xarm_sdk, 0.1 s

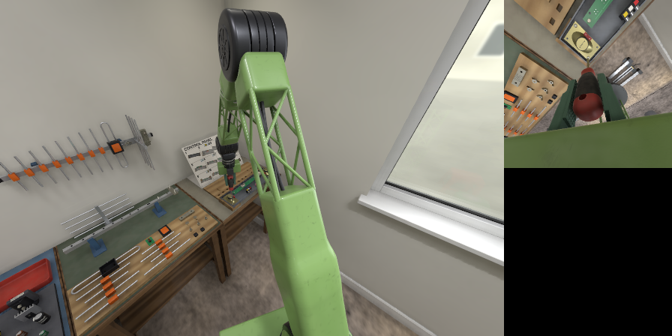R 742 82 168, 0 -1 -100, -1 -100 1, 32. Base. Camera 25 170 760, 79 -23 -56, -28 -96 0
arm.set_servo_cartesian([741.7, 82.2, 167.7, 179.7, 0.1, -0.5])
arm.set_gripper_position(264)
base.move(0.0, 0.0, 0.0)

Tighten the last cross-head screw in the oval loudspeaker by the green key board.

arm.set_servo_cartesian([741.7, 82.2, 165.7, 179.7, 0.1, -0.5])
arm.set_gripper_position(4)
